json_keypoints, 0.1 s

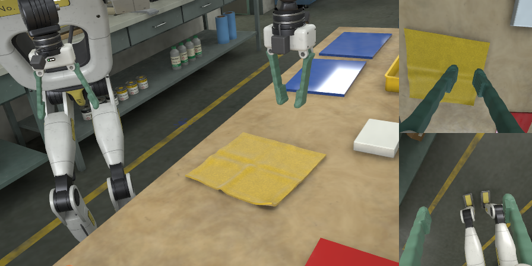R 428 71 963, 0 0 -100, 0 -100 0, 124. L 653 588 975, 1 0 -100, 78 62 1, 27. Camera 1435 287 1349, -88 10 -47, 18 98 -13
{"right": {"points": [427.6, 71.3, 1082.7, 427.5, 143.2, 962.7, 427.7, -0.8, 962.7]}, "left": {"points": [651.7, 588.2, 1094.5, 671.4, 602.6, 974.7, 634.6, 573.5, 974.3]}}

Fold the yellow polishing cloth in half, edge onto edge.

{"right": {"points": [427.7, 71.1, 1082.7, 427.6, 143.0, 962.7, 427.8, -1.0, 962.8]}, "left": {"points": [652.1, 588.8, 1092.1, 671.2, 603.5, 972.2, 634.5, 574.4, 971.9]}}
